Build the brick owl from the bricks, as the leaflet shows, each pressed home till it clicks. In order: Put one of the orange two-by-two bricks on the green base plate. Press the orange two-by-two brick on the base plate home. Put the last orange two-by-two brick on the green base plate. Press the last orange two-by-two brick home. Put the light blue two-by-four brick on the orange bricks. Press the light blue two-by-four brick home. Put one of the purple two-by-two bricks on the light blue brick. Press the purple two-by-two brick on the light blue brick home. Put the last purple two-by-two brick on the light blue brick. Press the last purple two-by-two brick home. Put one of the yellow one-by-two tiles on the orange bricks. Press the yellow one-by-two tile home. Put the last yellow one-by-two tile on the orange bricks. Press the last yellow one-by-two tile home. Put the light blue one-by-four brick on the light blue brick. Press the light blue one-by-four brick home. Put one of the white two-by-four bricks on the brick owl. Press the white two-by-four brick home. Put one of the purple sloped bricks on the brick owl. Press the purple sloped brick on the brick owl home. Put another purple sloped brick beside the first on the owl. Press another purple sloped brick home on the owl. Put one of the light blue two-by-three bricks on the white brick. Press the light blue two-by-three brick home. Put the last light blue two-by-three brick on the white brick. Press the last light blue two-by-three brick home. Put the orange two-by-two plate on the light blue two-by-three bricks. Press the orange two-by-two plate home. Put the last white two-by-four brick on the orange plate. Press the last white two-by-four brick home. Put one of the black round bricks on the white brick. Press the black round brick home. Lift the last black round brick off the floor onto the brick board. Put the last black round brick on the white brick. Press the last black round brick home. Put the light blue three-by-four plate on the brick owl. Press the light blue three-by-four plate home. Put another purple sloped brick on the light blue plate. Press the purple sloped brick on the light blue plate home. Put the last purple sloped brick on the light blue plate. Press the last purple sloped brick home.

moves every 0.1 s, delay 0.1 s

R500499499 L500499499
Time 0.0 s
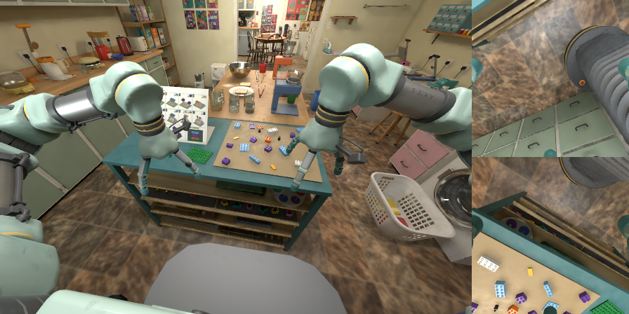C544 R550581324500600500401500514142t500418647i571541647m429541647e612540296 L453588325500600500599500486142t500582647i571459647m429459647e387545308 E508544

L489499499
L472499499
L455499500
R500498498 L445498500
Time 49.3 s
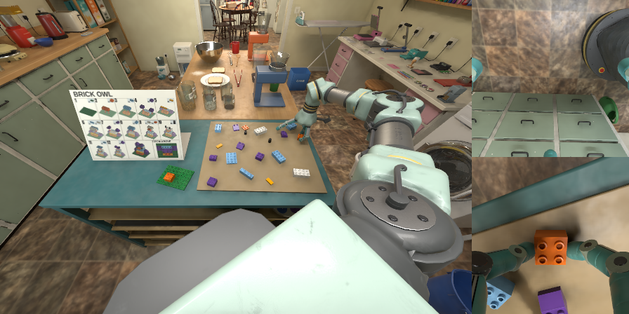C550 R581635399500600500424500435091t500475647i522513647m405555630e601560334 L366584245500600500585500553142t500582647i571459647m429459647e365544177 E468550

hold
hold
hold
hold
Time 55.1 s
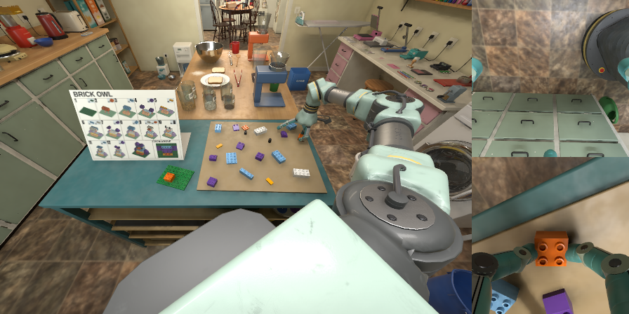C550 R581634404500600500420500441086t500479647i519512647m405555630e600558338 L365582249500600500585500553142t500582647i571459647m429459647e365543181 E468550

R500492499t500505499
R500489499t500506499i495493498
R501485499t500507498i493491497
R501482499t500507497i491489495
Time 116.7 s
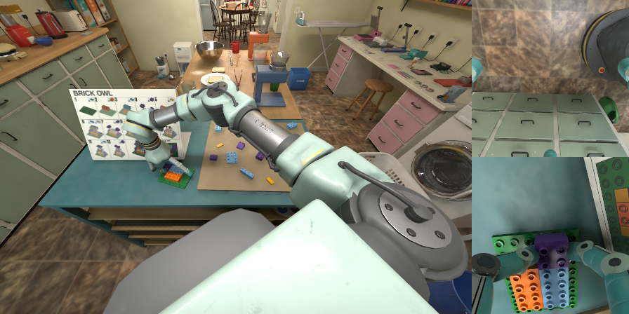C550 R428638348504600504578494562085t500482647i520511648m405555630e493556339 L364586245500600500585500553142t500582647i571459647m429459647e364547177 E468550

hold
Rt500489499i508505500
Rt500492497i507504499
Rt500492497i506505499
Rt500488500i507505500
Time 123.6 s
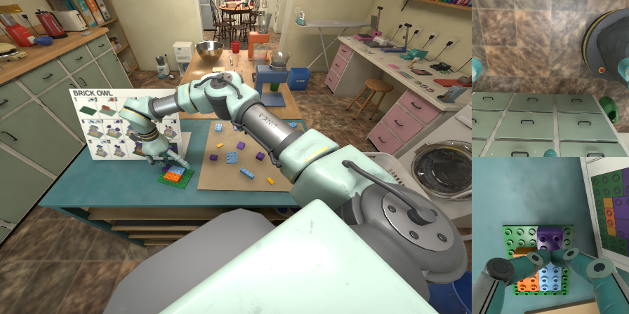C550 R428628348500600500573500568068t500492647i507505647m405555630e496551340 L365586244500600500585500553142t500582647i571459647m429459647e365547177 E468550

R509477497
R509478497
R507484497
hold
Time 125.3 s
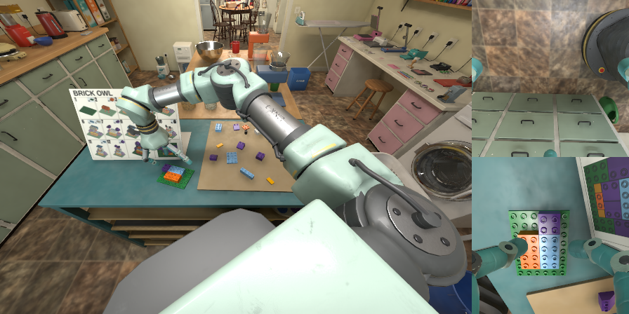C550 R430621348500600500573500568103t500465646i528516647m405555630e499546342 L365586245500600500585500553142t500582647i571459647m429459647e365547177 E468550

hold
hold
hold
R509499500500504500500
R516499501500508500500
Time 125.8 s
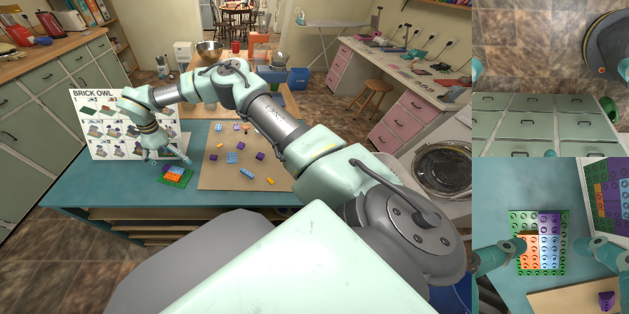C550 R430621348500600500574500568105t500464646i531518646m405555630e499546342 L365586244500600500585500553142t500582647i571459647m429459647e365547177 E468550

R526498503500513500500
R533498505500517500500
R538498506500520500500
R540498507500521500500
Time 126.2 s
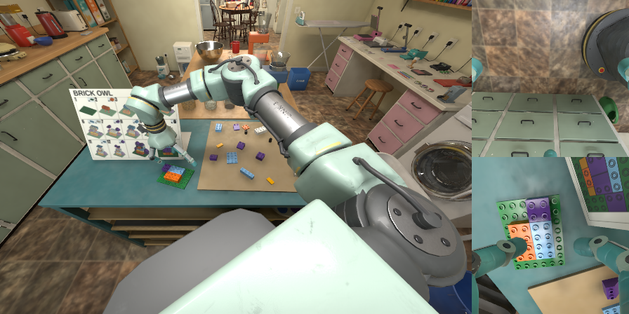C550 R439621349500600500584500555105t500464646i531518646m405555630e508545346 L365586245500600500585500553142t500582647i571459647m429459647e365547177 E468550

R541498506500522500500e538503514
R541499506500522500500
R542499506500522500500
R542499506500522500500
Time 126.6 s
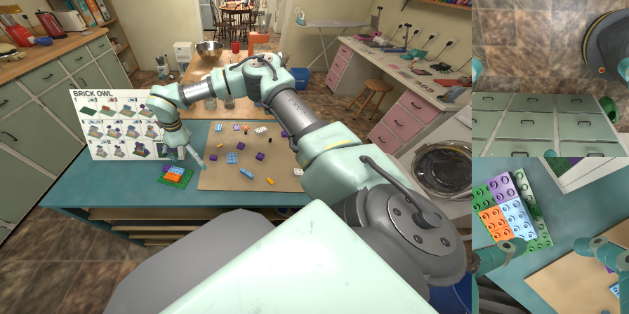C550 R451622351500600500594500533105t500464646i531518646m405555630e520546350 L364586245500600500585500553142t500582647i571459647m429459647e364547177 E468550

R543498506500522500500
R543498506500522500500
R543498506499522500500
R542499506500522500500
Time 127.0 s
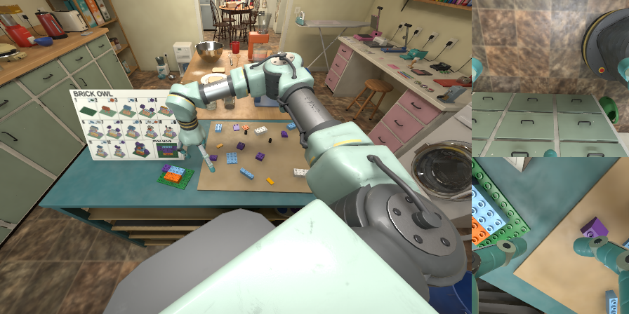C550 R464624353500600500599500511105t500464646i531518646m405555630e533548353 L366589242500600500584500554142t500582647i571459647m429459647e367549174 E468550

R542499506500522500500
R543499506500522500500
R543498506500522500500
R543498506500523500500
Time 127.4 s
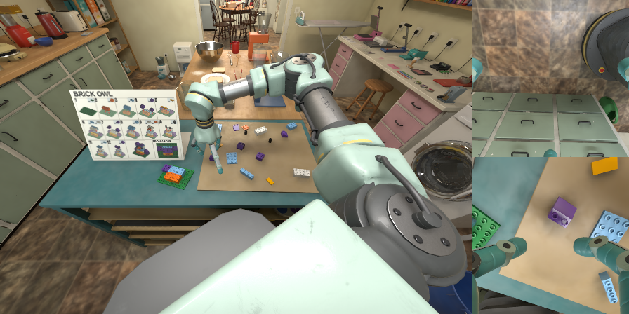C550 R477624355500600500599500487105t500464646i531518646m405555630e546548354 L366589242500600500584500554142t500582647i571459647m429459647e367549174 E468550

R542498506500522500500
R542499506500522500500
R542499506500522500500
R542499506499522500500
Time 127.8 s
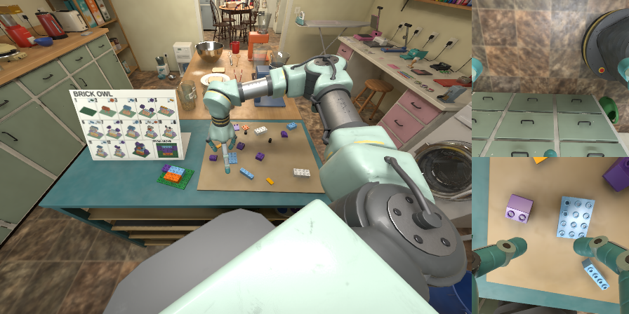C550 R490623357500600501593501464105t500464646i531518646m405555630e559549353 L366589242500600500584500554142t500582647i571459647m429459647e367549174 E468550

R542499506499522500500
R542499506500522500500
R541499506500522500500
R541498506500522500500
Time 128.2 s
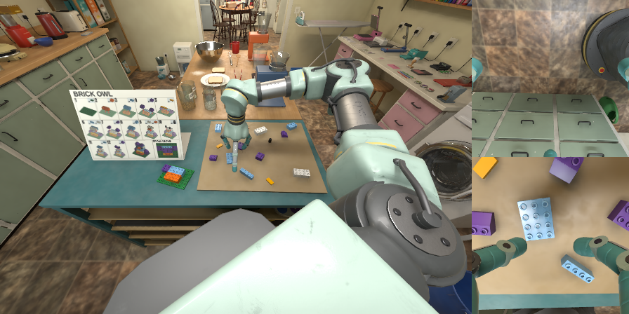C550 R502623359499600500582501443105t500464646i531518646m405555630e571550350 L366589242500600500584500554142t500582647i571459647m429459647e367549175 E468550

R541498506500522500500
R542498506500522499500
R542498506500522499500
R541499506500522500500
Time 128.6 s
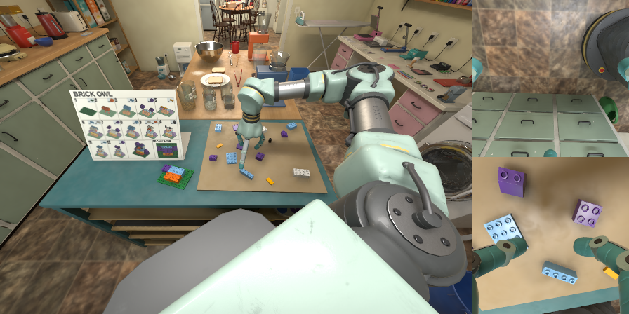C550 R515623362500600500566500425105t500464646i531518646m405555630e583551346 L366589242500600500584500554142t500582647i571459647m429459647e366549175 E468550

R536504505500520500500
R529511504500516500500
R519516502
R511518501500505500500
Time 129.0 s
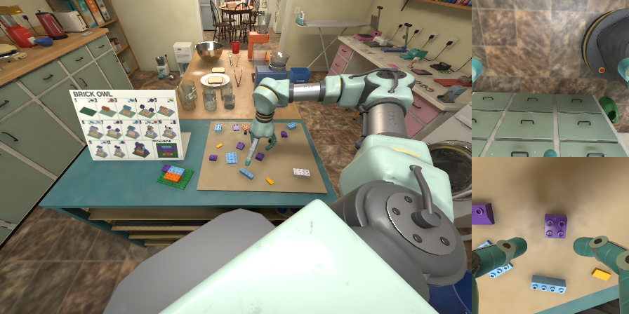C550 R525624363500600500549500413105t500464646i531518646m405555630e590551340 L364587245500600500585500553142t500582647i571459647m429459647e364547177 E468550

R505514500
hold
hold
hold
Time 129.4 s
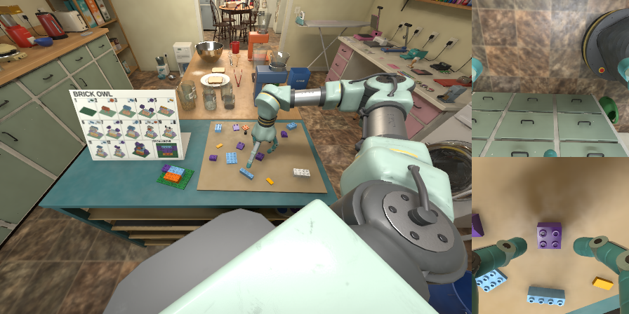C550 R526630364500600500549500413105t500464646i531518646m405555630e591555341 L365589242500600500584500554142t500582647i571459647m429459647e366549175 E468550

hold
hold
hold
R500499499
R499499499
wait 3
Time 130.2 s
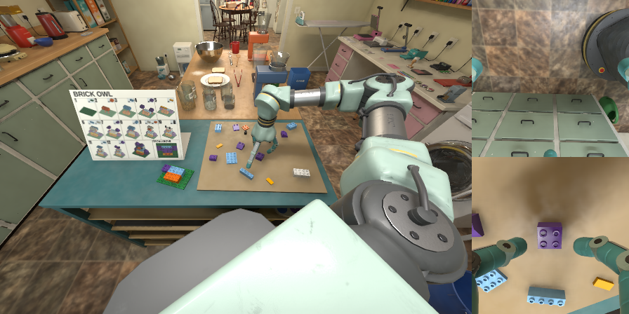C550 R526628363500600500548500412105t500464646i531518646m405555630e591553340 L364587245500600500585500553142t500582647i571459647m429459647e364547177 E468550

hold
R500508499
R500516498500501500500
R500520499
R500518499
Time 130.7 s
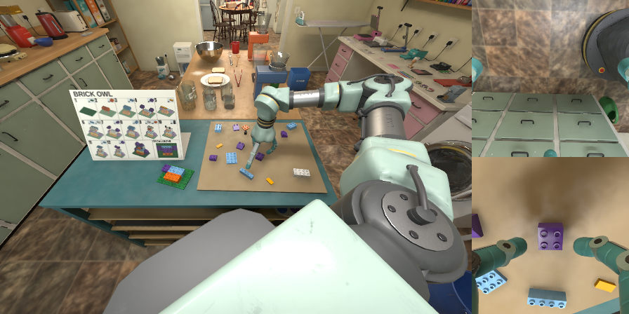C550 R525631363500600500547500412105t500464646i531518646m405555630e590555341 L364587245500600500585500553142t500582647i571459647m429459647e364547177 E468550

R500514499
R501512499
R501511499
R501511499
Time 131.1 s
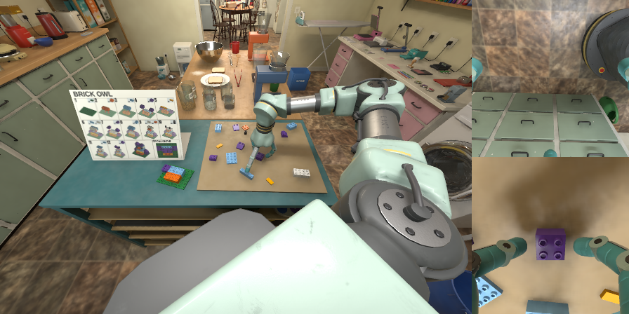C550 R525638364500600500548500412105t500464646i531518646m405555630e589559342 L366589242500600500584500554142t500582647i571459647m429459647e366549175 E468550

R501508499
hold
hold
hold
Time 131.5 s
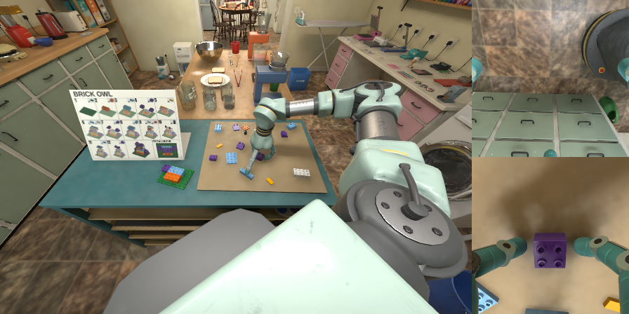C550 R525638363500600500547500412105t500464646i531518646m405555629e589558341 L364587245500600500585500553142t500582647i571459647m429459647e364547177 E468550

Rm501500500
Rm502500501
hold
hold
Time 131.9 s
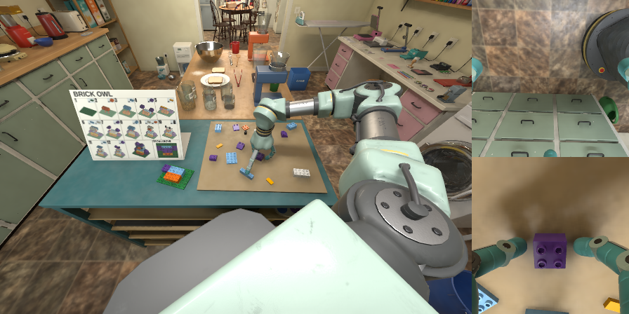C550 R525638363500600500547500412104t500464646i531518646m405555629e589558341 L364587245500600500585500553142t500582647i571459647m429459647e364547177 E468550

hold
Rt500512501i493496501
Rm501499501
Rt500513500i492495501m501498502
Rt500508499i491495499m502497503
Rt500507499i490494499m503497505
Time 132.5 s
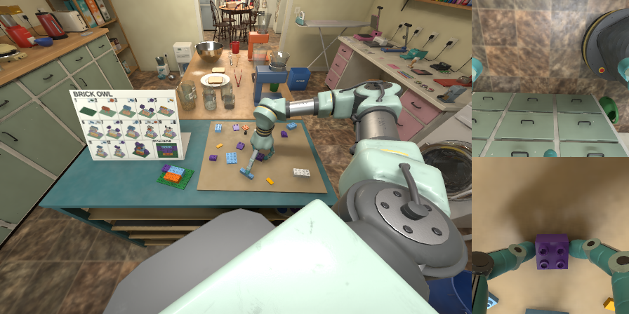C550 R525638363500600500547500412091t500477647i524514648m405554630e589558341 L364587245500600500585500553142t500582647i571459647m429459647e364547177 E468550

Rt500510497i490493498
Rt500514495m502498503
Rt500515494m502499501
Rt500515493m496503495
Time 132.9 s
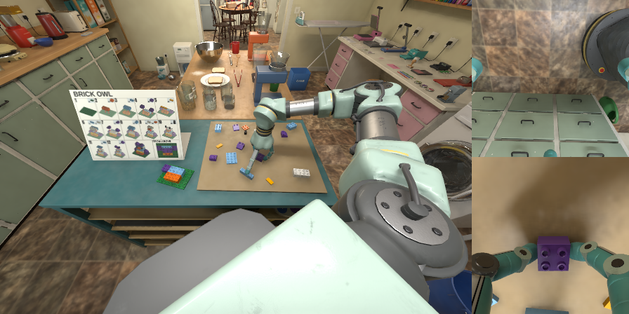C550 R525638363499600500547500412088t500481647i522517649m406554631e589558341 L364587245500600500585500553142t500582647i571459647m429459647e364547177 E468550

Rm496504494
hold
Rt500495501m495503494
Rt500492502
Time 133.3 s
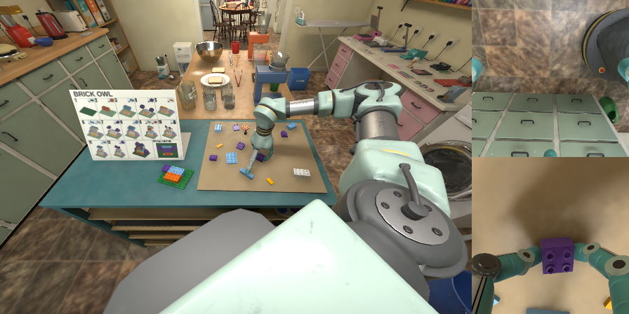C550 R525638364500600500547500412088t500484646i522519650m406555630e589558341 L364587245500600500585500553142t500582647i571459647m429459647e364547177 E468550

Rt500491503m494502495
Rt500499501m495502494
Rt500507499m498501498
R500499499t500516496m503498503
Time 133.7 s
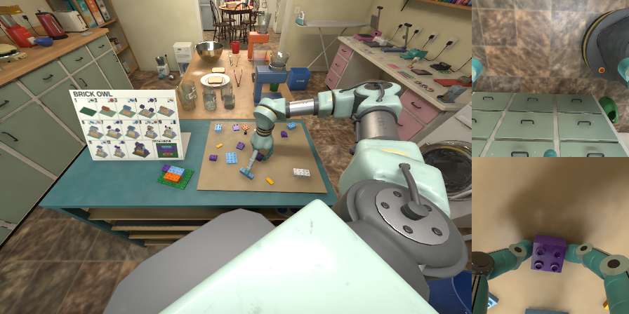C550 R525638363500600500547500412093t500473649i517513648m401557626e589558341 L364587245500600500585500553142t500582647i571459647m429459647e364547177 E468550

R500498499
R500496499t500511496e497495502
R501493499t500511494
R501490499t500512492
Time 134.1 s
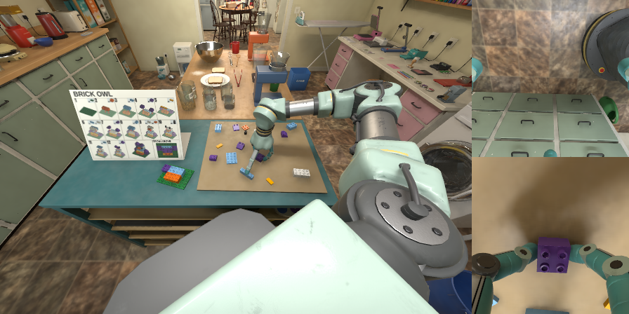C550 R525638363500600500547500412088t500479648i520517649m405555629e589557341 L364587245500600500585500553142t500582647i571459647m429459647e364547177 E468550

R501486499t500512492
R501483499t500511493
R500479500t500509496
R500477499
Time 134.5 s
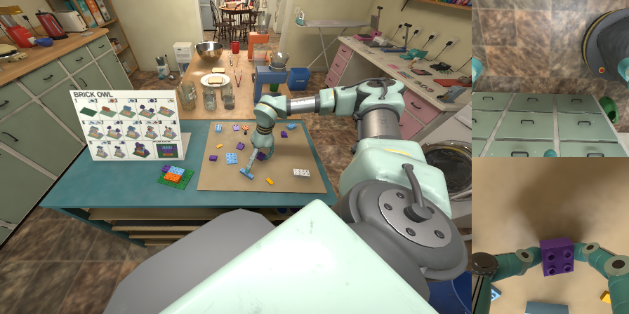C550 R526630368500600500547500412088t500484643i523519650m405555629e590551346 L365583249500600500585500553142t500582647i571459647m429459647e365543181 E468550

R500480499
hold
R501493499
hold
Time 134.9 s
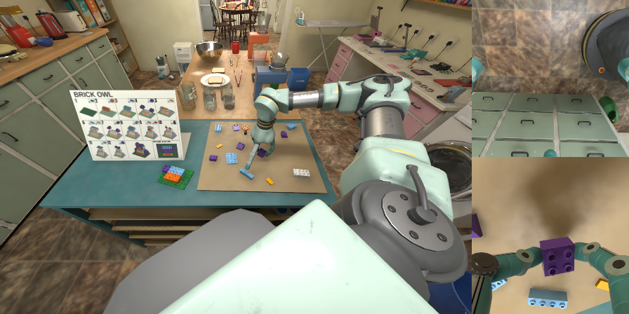C550 R527627363500600500547500412088t500484644i523519650m405555629e592551341 L366585245500600500585500553142t500582647i571459647m429459647e365545177 E468550

hold
hold
R504500501
R507501502
R511504504
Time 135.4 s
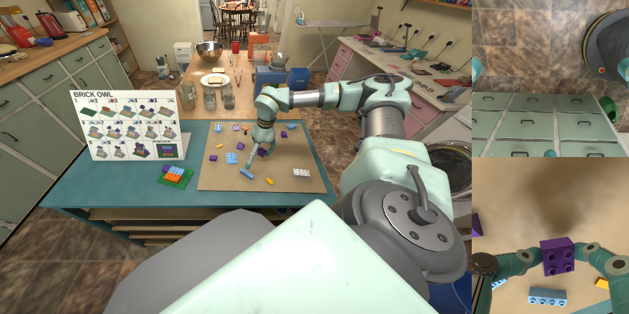C550 R526625368500600500547500412088t500484644i523519650m405555629e591549345 L365583249500600500585500553142t500582647i571459647m429459647e365543181 E468550

R514506505
R518508507
R521509508
R522510508
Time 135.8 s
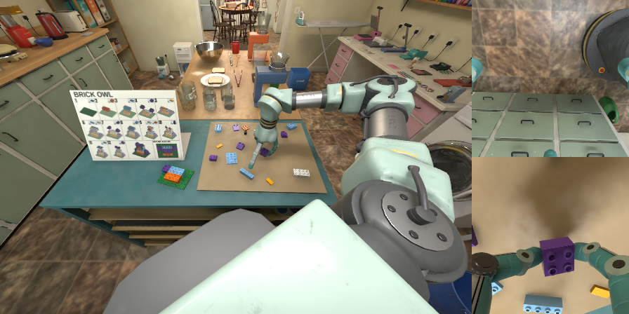C550 R532629365500600500547500412088t500484644i523519650m405555629e595552338 L366585245500600500585500553142t500582647i571459647m429459647e365545177 E468550

R521511507
R517512506
R513512504
R508511502
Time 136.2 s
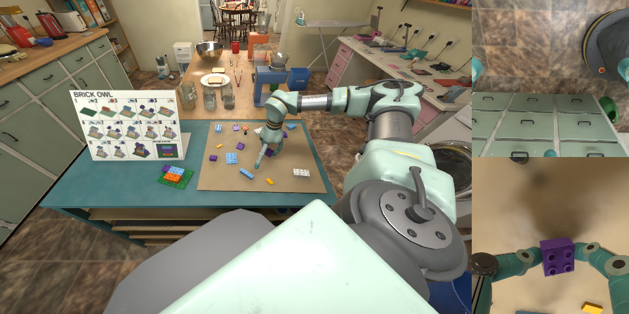C550 R538633368500600500547500412088t500484644i523519650m405555629e598553336 L366585245500600500585500553142t500582647i571459647m429459647e365545177 E468550

R505509501
R503506500
hold
hold
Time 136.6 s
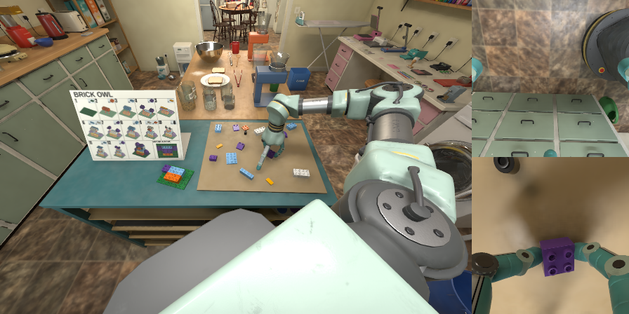C550 R538634373500600500547500412088t500484644i523519650m405555629e597552341 L365583249500600500585500553142t500582647i571459647m429459647e365543181 E468550

hold
hold
Rt500488500i509505500
Rt500491498i510506500
Rt500492497i510506500
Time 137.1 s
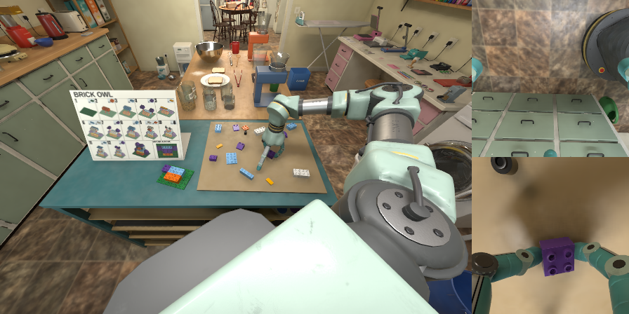C550 R539636369500600500547500412094t500478644i526520650m405555629e598554336 L366585245500600500585500553142t500582647i571459647m429459647e365545177 E468550

Rt500486501i505501499
Rt500488504i501497498
Ri500496498
Ri500497498
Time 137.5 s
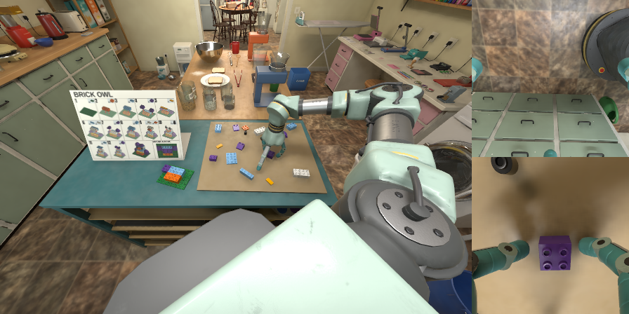C550 R539636369500600500547500412107t500464645i532522649m405555629e598554336 L366585245500600500585500553142t500582647i571459647m429459647e365545177 E468550

hold
Rt500500501i500499499
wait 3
R501499497500499500500
R501499496
R501500494500498500500
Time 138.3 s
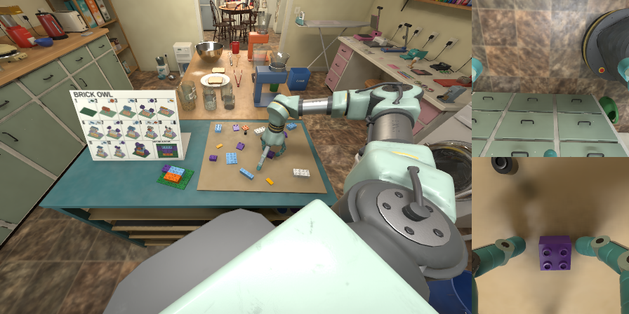C550 R539636368500600500547500412107t500463647i532519647m405555629e598554336 L366585245500600500585500553142t500582647i571459647m429459647e365545177 E468550

R501500494
hold
hold
hold
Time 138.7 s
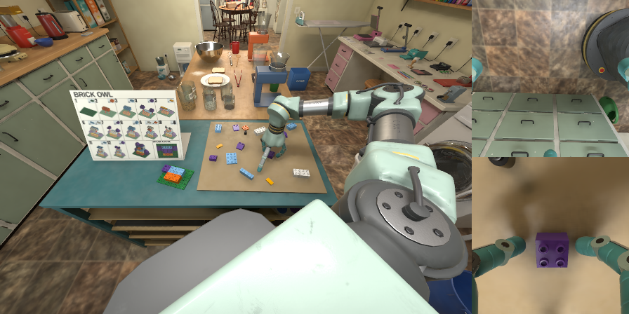C550 R539636367500600500548500413107t500463647i532519647m405555629e599554336 L366585245500600500585500553142t500582647i571459647m429459647e365545177 E468550

hold
Rt500513500i493495501
hold
Rt500513500i492495501
Rt500508499i491495499
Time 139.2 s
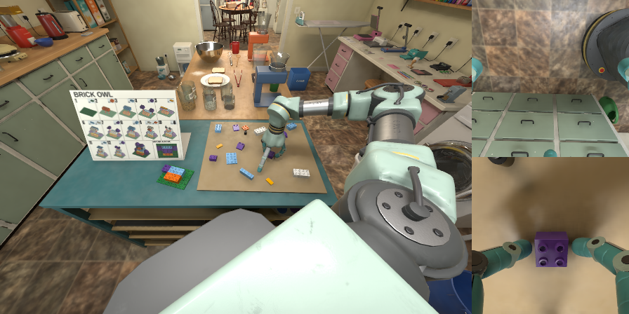C550 R539636367500600500548500413095t500474647i527515648m405555629e599554336 L366585245500600500585500553142t500582647i571459647m429459647e365545177 E468550

Rt500505500i491495499
Rt500509498i490493498
Rt500512496
Rt500515495i491493497
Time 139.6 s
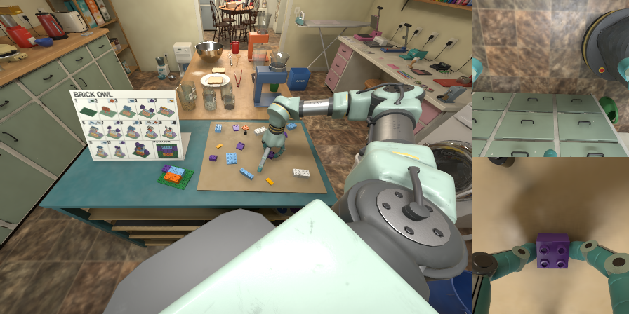C550 R539636367500600500548500413089t500479648i522515649m405555629e599554336 L366585245500600500585500553142t500582647i571459647m429459647e365545177 E468550

Rt500515494
Rt500514494
Rt500511494
hold
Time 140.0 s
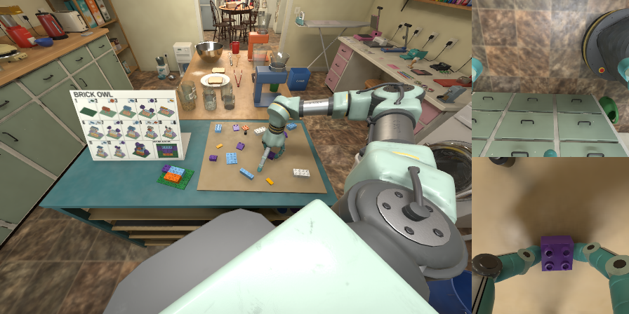C550 R539636367500600500549500413088t500484646i523519649m405555629e599554336 L366585245500600500585500553142t500582647i571459647m429459647e365545177 E468550

hold
hold
Rt500489500i504503500
Rt500492497i507504500
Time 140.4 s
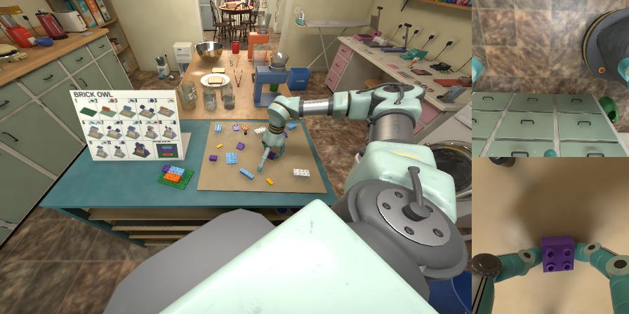C550 R539636367500600500548500413088t500484645i523520649m405555629e599554336 L366585245500600500585500553142t500582647i571459647m429459647e365545177 E468550

Rt500492497i510506500
Rt500487499i506501499
Rt500487503i502497498
Rt500492503i499495498
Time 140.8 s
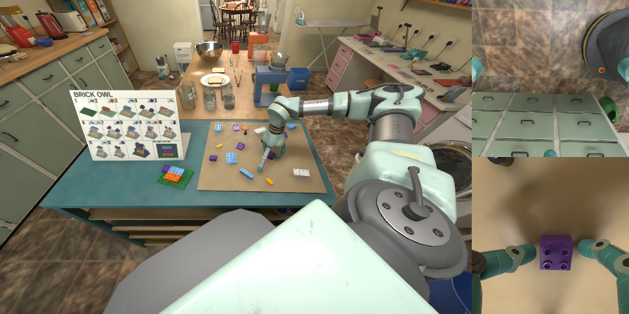C550 R539636367500600500548500413103t500469643i531523649m405555629e599554336 L366585245500600500585500553142t500582647i571459647m429459647e365545177 E468550

Rt500497502
Rt500500501i500498499
Rt500500501
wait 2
R501498497500501500500
R502497496500502500500
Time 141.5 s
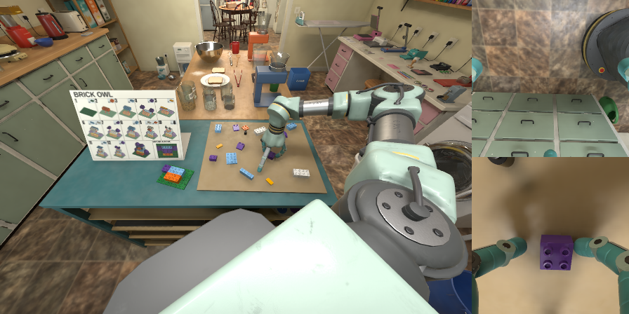C550 R539636367500600500548500413105t500464647i530518647m405555629e599554336 L366585245500600500585500553142t500582647i571459647m429459647e365545177 E468550

R502497495500503500500
R502497495500503500500
hold
hold
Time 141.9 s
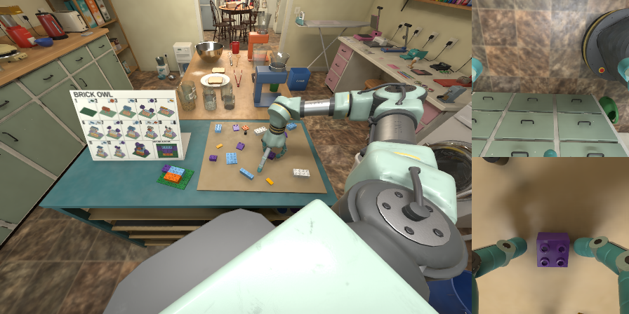C550 R540636366500600500546500411105t500464647i530518647m405555629e600554335 L366585245500600500585500553142t500582647i571459647m429459647e365545177 E468550

R501499499500501500500
R501499499
hold
hold
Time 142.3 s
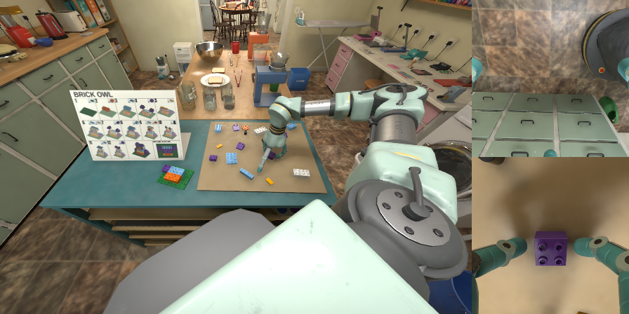C550 R540636365500600500545500411105t500464647i530518647m405555629e600554335 L366585245500600500585500553142t500582647i571459647m429459647e365545177 E468550

Rt500512501i493495501
hold
Rt500513499i492495500
Rt500508499i490494499
Rt500508498i490494498
